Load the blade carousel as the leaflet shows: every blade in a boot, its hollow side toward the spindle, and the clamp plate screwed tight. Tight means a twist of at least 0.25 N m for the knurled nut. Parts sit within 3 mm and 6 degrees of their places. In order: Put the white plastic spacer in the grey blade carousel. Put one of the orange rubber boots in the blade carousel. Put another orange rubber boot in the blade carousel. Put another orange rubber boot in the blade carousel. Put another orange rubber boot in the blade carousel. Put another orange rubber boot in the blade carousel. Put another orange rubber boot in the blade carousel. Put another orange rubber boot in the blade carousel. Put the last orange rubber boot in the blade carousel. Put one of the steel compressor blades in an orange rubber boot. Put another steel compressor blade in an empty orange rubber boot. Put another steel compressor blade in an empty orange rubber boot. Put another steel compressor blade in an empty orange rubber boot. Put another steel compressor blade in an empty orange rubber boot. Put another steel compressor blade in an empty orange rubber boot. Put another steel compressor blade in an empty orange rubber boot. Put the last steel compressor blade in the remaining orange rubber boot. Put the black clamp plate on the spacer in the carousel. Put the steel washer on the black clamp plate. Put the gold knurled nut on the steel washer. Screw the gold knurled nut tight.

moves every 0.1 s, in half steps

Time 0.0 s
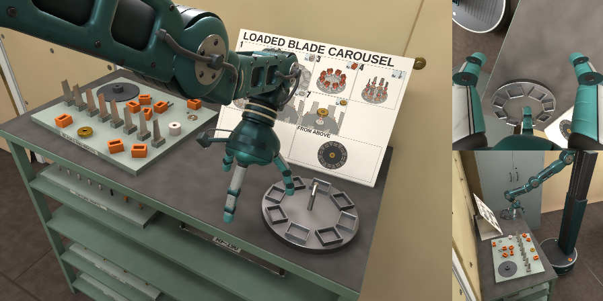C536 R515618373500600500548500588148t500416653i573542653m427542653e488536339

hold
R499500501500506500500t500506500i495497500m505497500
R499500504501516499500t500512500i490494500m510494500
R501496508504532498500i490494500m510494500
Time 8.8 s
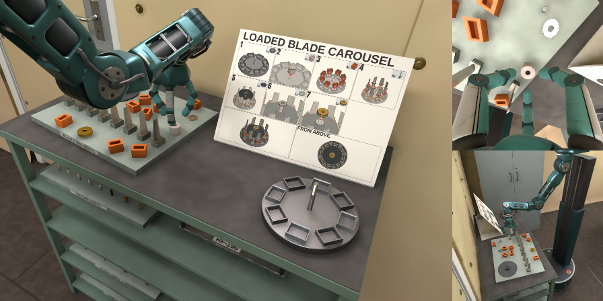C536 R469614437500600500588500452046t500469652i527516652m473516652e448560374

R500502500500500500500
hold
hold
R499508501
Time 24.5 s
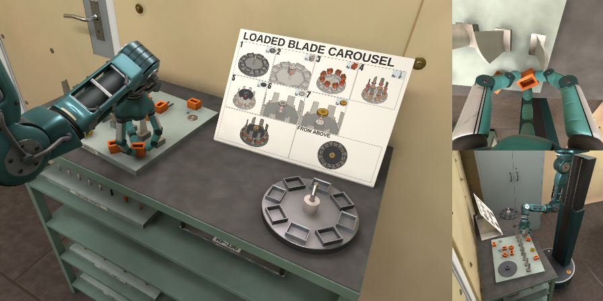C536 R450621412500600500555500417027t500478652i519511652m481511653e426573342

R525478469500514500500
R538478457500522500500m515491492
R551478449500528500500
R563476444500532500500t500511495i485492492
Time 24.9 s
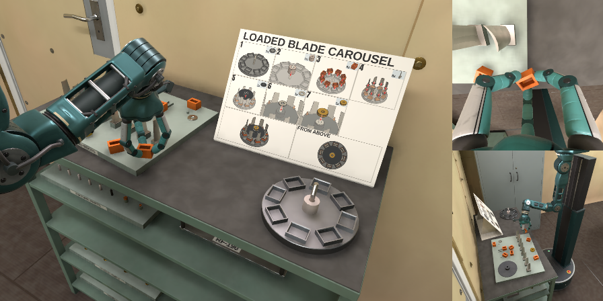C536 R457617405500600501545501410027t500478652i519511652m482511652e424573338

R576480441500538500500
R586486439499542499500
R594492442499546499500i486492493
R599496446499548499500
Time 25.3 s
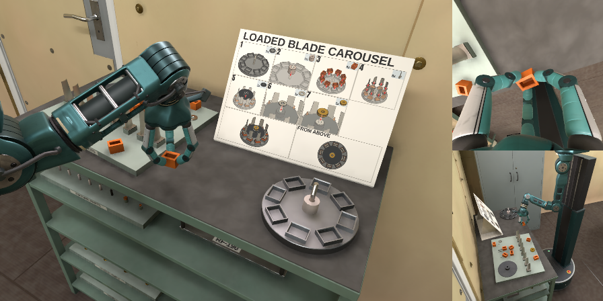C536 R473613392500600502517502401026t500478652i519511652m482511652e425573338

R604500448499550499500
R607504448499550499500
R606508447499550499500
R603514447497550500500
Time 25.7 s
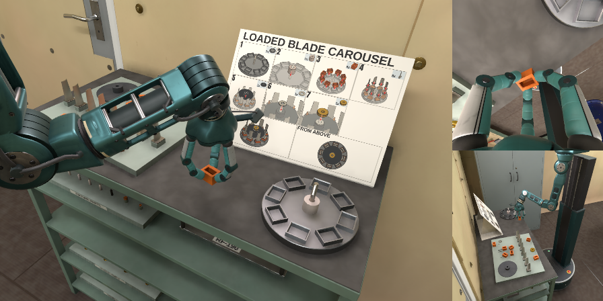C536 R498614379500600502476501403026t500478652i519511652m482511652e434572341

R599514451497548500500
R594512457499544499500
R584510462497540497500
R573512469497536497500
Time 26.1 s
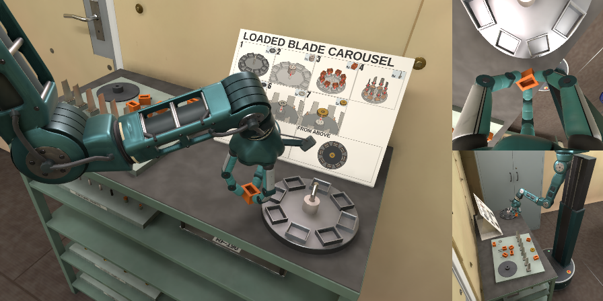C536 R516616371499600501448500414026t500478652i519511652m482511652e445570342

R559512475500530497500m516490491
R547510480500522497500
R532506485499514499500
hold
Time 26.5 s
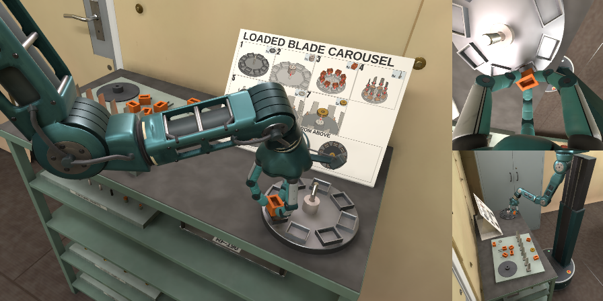C536 R528619365499600500432500427026t500478652i519511652m482511652e452568342

hold
hold
hold
R500500500
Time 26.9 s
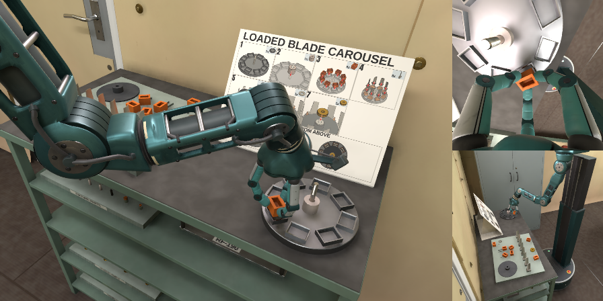C536 R529619365500600500431500427026t500478652i519511652m482511652e452568342

R503504500501500499500
R503508500501498496500
R503510500
R500510500
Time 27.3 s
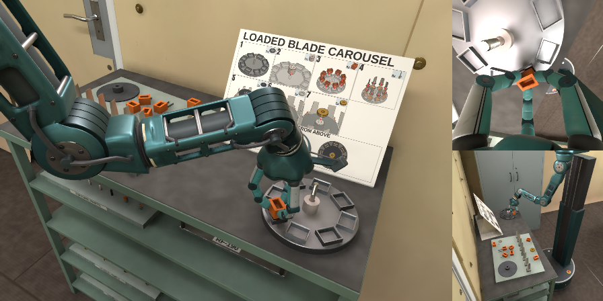C536 R529621365502600500432501427026t500478652i519511652m482511652e451568342

R500510500
R500510500
R500510500m515490492
R500508500
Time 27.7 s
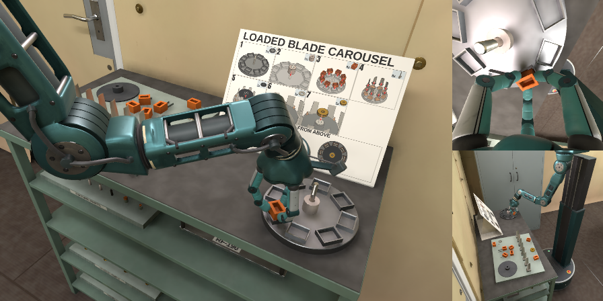C536 R529622365502600501432502427026t500478652i519511652m482511652e451568341

hold
hold
R500504500t500507497i492495496m509494495
Rt500501500i499499500m502499500
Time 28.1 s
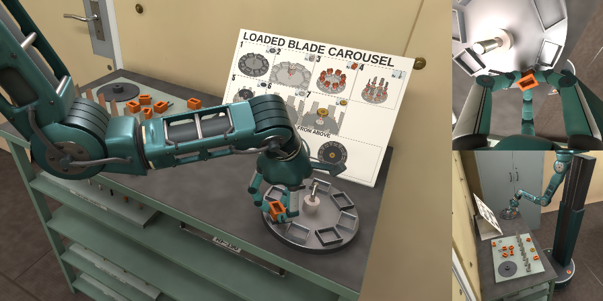C536 R529623365502600501432502427026t500478652i519511652m482510652e451568341

Rt500499500i501500500m499500500
Rt500499500i501501500m499501500
R499502501t500498499i501501499m498501500
R499496501t500498500i502501500m497502501
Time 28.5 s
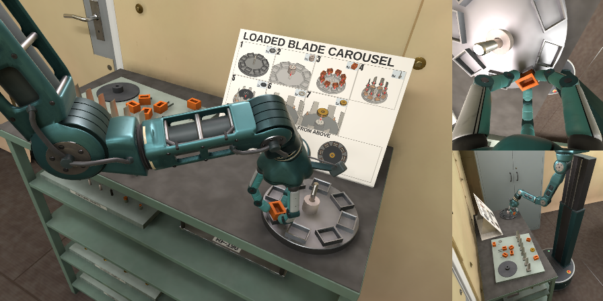C536 R529623365502600501432502427030t500475652i520512652m481511651e451568341

R500484500t500493500i506503500m492505501
R497472500
R484470510500492500500
R464472519500482500500m498501500
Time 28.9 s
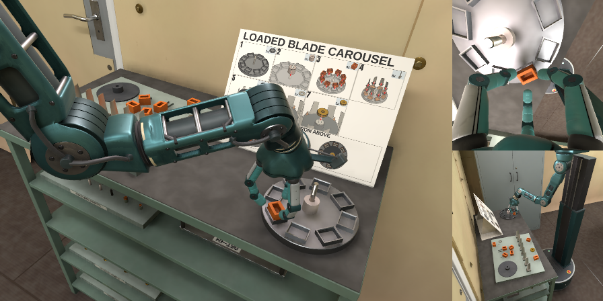C536 R528618366502600501434502425044t500469652i526515652m473515652e450569342

R445472529500474500500i502501501
R430474537499468501500
R416482543499460501500
R407488551499454501500
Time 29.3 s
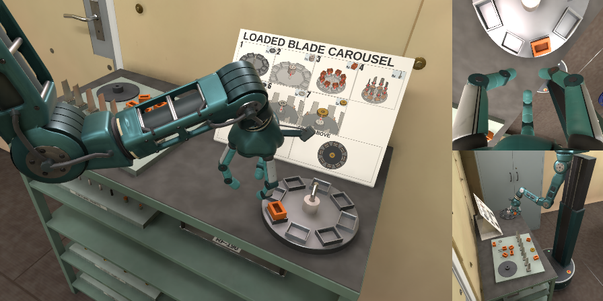C536 R513613373502600500453501412046t500469652i527516653m473516652e442571342

R399492557500450503500
R393496563500446503500
R391498566500442503500
R389500565500440503500
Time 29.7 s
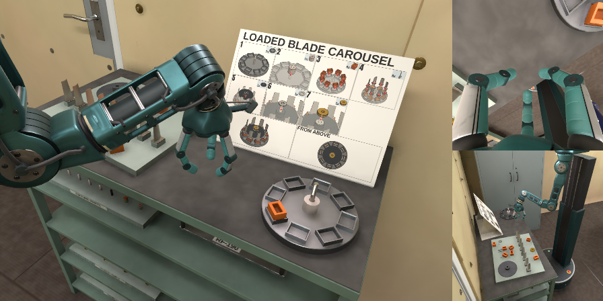C536 R494612384501600500486500401046t500469652i527516653m473516652e431573341

R386500562500440503500
R385500561500442503500
R385502561501442501500
R389506559501444501500
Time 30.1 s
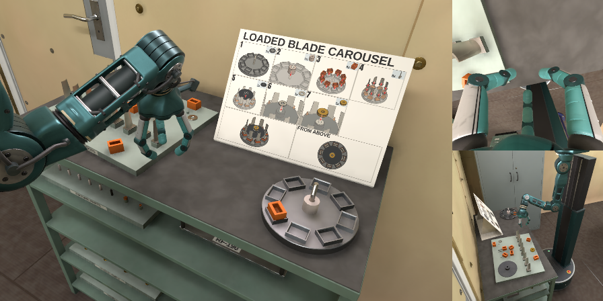C536 R466612399501600500535500406046t500469652i527516653m473516652e426573340

R395506559500448503500
R402506557500452503500
R414506552500456503500
R425508543500462503500
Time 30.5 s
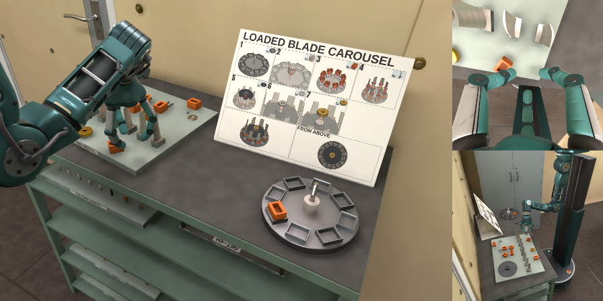C536 R447613409501600500563499422046t500469652i527516653m473516652e426573342

R438508534501470501500
R453510526501480501500
R475506516501490501500
R492502506500496503500
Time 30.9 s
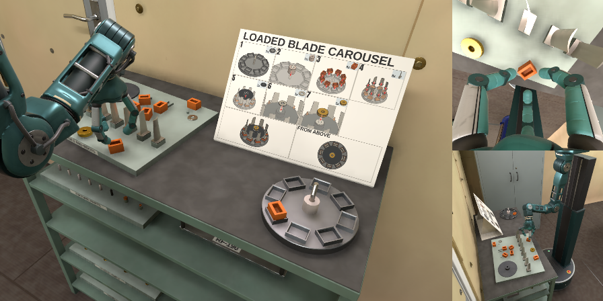C536 R435615416501600500577499437046t500469652i527516653m473516652e426573345

hold
R501500499501500501500
hold
hold
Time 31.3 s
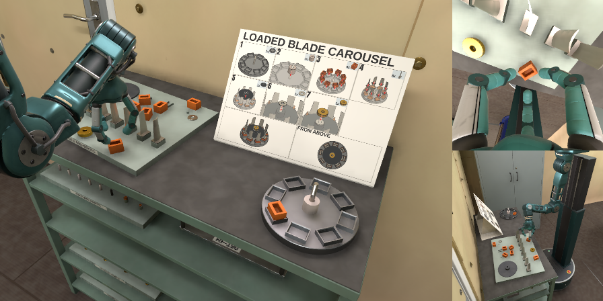C536 R435615416500600500578500437046t500469652i527516653m473516652e426573345

R500510503500494500500
R500520503500486500500
R501528501500486500500
R503530500500492500500
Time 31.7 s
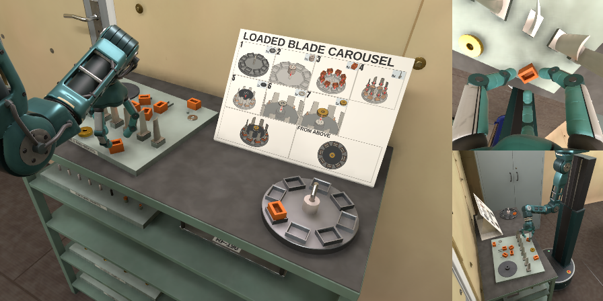C536 R435618417500600500582500443046t500469652i527516653m473516652e426573346

R501526501500496500500
R500520500
R500512500
R499504499
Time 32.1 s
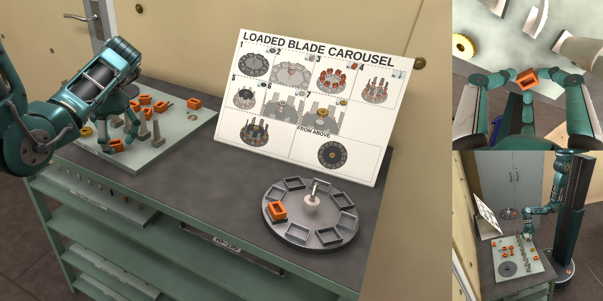C536 R435623417500600500583500444046t500469652i527516653m473516652e426573346

hold
hold
Rt500502501i497498500m502499500
Rt500504501i495497500m504497500
Rt500504500
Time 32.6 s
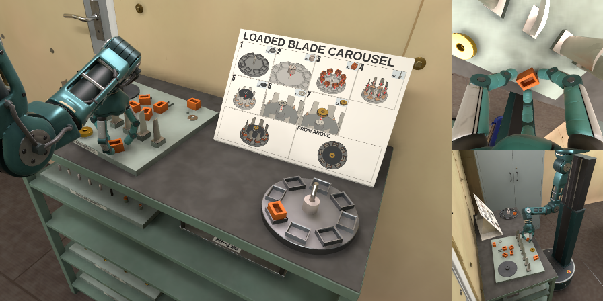C536 R435623417500600500583500444040t500471653i524514653m475514653e426573345

Rt500506500i495497500m504497500
Rt500506500i495497500m504497500
Rt500505500i495497500m504497500
Rt500506500i495497500m504497500
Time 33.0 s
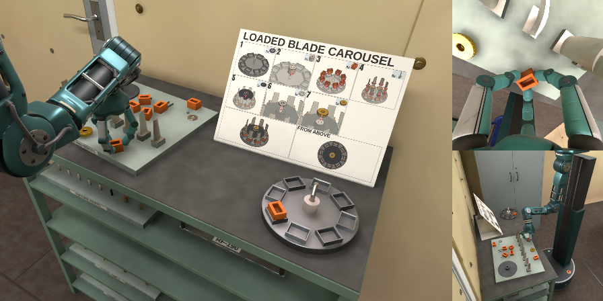C536 R435623417500600500583500444030t500477653i520511653m479512653e426573345

Rt500501499i498499499m501500499
Rt500506497i492496496m507496497
Rt500510495i486492492m513493493
Rt500514494i483490491m517490491
R500494500
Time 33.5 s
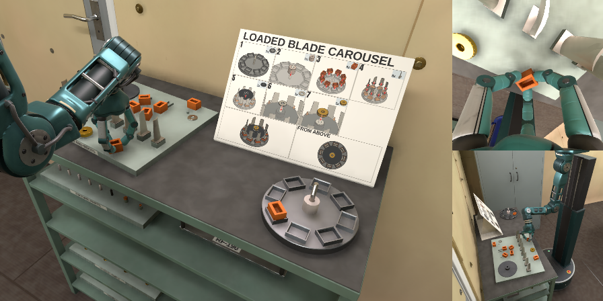C536 R435623417500600500583500444026t500479652i518510652m481511652e426573345

R501488499
R509482487500504500500
R520480472500510500500
R536478457500516500500
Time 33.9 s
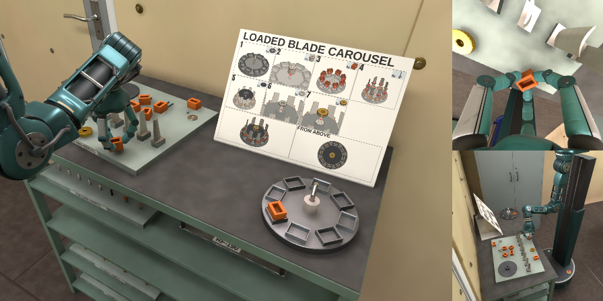C536 R436620415500600500582500443025t500479652i517510652m481511652e426573343

R551474449500518497500
R563476444500522497500
R573480442499526499500
R583482437499528499500
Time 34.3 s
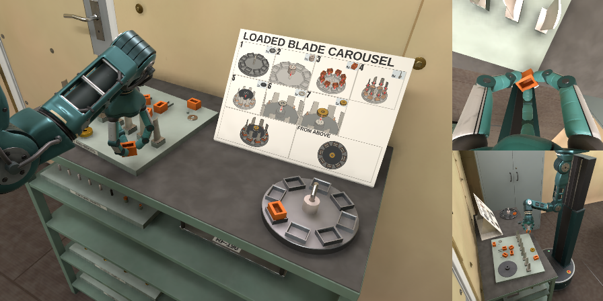C536 R450614402501600501570500429025t500479652i517510652m481511652e424573338

R592484432499530499500
R600486429499532499500
R606486428500532497500
R610490429500532497500
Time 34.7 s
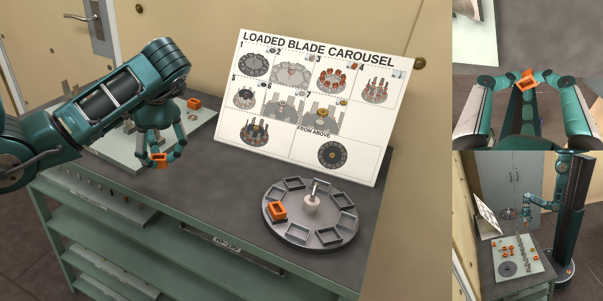C536 R471611387501600501552501415025t500479652i517510652m481511652e425573339

R612492431499532499500
R610492429499530499500
R610490429499530499500
R612488431499528499500
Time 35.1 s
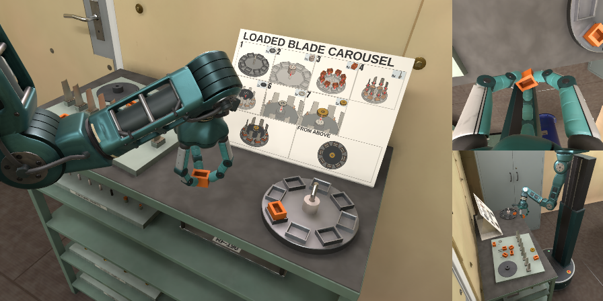C536 R494609372501600502532501405025t500479652i517510652m481511652e438572340

R615490433497526500500
R612498439497522500500
R606506447499520499500
R594514457499516499500
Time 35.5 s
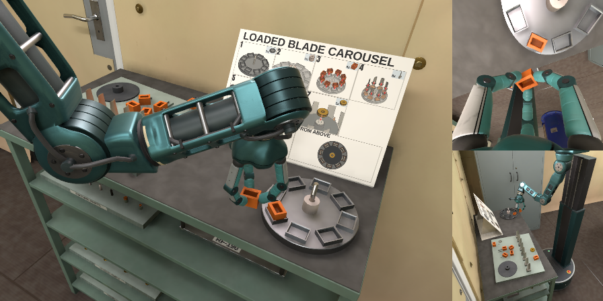C536 R518609359500600501515501401025t500479652i517510652m481511652e456567338

R583518467499514499500
R571526477499512499500
R560532489500510500500
R547534499500508500500
